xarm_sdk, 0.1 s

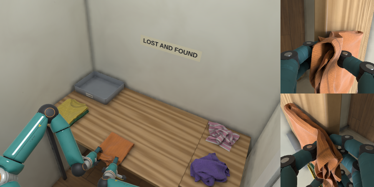R 548 26 809, 74 41 -54, -57 -5 -82, 6, tips 0 -14 146, 12 11 145, -12 6 147. L 541 138 810, 79 24 -57, 57 5 82, 9, tips 0 14 146, 12 -10 147, -12 -14 145. Base. Camera 31 -466 1885, 65 43 -63, 58 -81 4
right.set_servo_cartesian([548.2, 25.8, 809.4, -123.2, 11.5, -68.6])
right.set_gripper_position(39)
right.move_thumb(0.0, -14.2, 146.1)
right.move_index(11.5, 10.9, 145.3)
right.move_middle(-11.5, 6.4, 146.9)
left.set_servo_cartesian([540.8, 138.1, 809.7, 124.6, -5.5, 103.0])
left.set_gripper_position(61)
left.move_thumb(0.0, 14.0, 145.6)
left.move_index(11.5, -9.9, 147.5)
left.move_middle(-11.5, -14.4, 145.5)
base.move(0.0, 0.0, 0.0)

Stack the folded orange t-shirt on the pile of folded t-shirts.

right.set_servo_cartesian([548.1, 25.8, 809.3, -123.4, 11.5, -68.6])
right.set_gripper_position(0)
right.move_thumb(0.0, -6.0, 143.1)
right.move_index(11.5, 8.9, 145.5)
right.move_middle(-11.5, 0.7, 144.8)
left.set_servo_cartesian([540.0, 138.8, 809.7, 124.7, -5.6, 102.9])
left.set_gripper_position(0)
left.move_thumb(0.0, 8.1, 143.3)
left.move_index(11.5, -4.1, 145.7)
left.move_middle(-11.5, -14.3, 145.4)
base.move(0.2, 0.0, 0.0)
